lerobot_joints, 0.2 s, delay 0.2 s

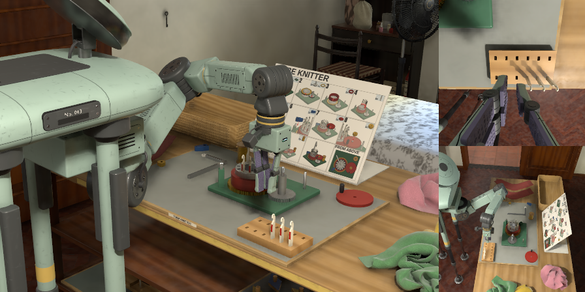R joints -25 114 63 121 55 99 75, 472 -241 148, 0 1 -100, 1 -100 -1, 13. Torso joints 580. Base. Camera -648 -1124 763, 69 64 -34, 68 -73 1
{"j1.pos": -24.7, "j2.pos": 114.2, "j3.pos": 63.1, "j4.pos": 120.5, "j5.pos": 55.1, "j6.pos": 98.9, "j7.pos": 75.2, "grip.pos": 11, "t1.pos": 580.0, "forward.pos": 0.0, "left.pos": 0.0, "turn_left.pos": 0.0}

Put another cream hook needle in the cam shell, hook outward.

{"j1.pos": -16.2, "j2.pos": 111.2, "j3.pos": 66.3, "j4.pos": 122.0, "j5.pos": 59.2, "j6.pos": 97.1, "j7.pos": 67.2, "grip.pos": 11, "t1.pos": 581.0, "forward.pos": -0.1, "left.pos": 0.1, "turn_left.pos": 0.0}
